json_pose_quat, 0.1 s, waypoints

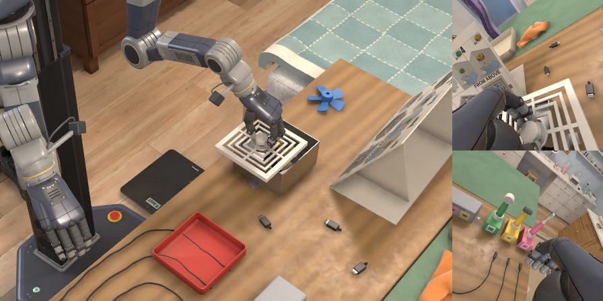R 385 -356 303, 0 0 -100, 96 -29 0, 62, tips 14 8 125, 21 85 125, 4 86 125, -12 86 122, -28 88 109. L 455 209 141, 1 0 -100, -98 -20 0, 23, tips 15 -27 124, 24 -65 125, 5 -65 125, -10 -42 56, -22 -42 51. Base. Camera 1098 -906 1465, -38 57 -73, 82 58 2
{"right": {"position": [0.385, -0.356, 0.303], "rotation": [0.000, 0.804, 0.595, 0.002], "gripper": 0.062, "thumb": [0.014, 0.008, 0.125], "index": [0.021, 0.085, 0.125], "middle": [0.004, 0.086, 0.125], "ring": [-0.012, 0.086, 0.122], "little": [-0.028, 0.088, 0.109]}, "left": {"position": [0.455, 0.209, 0.141], "rotation": [0.000, 0.775, -0.633, 0.003], "gripper": 0.023, "thumb": [0.015, -0.027, 0.124], "index": [0.024, -0.065, 0.125], "middle": [0.005, -0.065, 0.125], "ring": [-0.010, -0.042, 0.056], "little": [-0.022, -0.042, 0.051]}, "base": [0.000, 0.000, 0.000]}

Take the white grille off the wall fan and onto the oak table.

{"right": {"position": [0.386, -0.356, 0.303], "rotation": [0.000, 0.801, 0.599, 0.004], "thumb": [0.015, 0.008, 0.125], "index": [0.021, 0.086, 0.125], "ring": [-0.012, 0.087, 0.122]}, "left": {"position": [0.453, 0.186, 0.140], "rotation": [-0.001, 0.771, -0.636, 0.004], "gripper": 0.009, "thumb": [0.018, -0.056, 0.113], "index": [0.022, -0.050, 0.120], "middle": [0.005, -0.051, 0.119], "ring": [-0.011, -0.042, 0.057], "little": [-0.022, -0.042, 0.050]}}
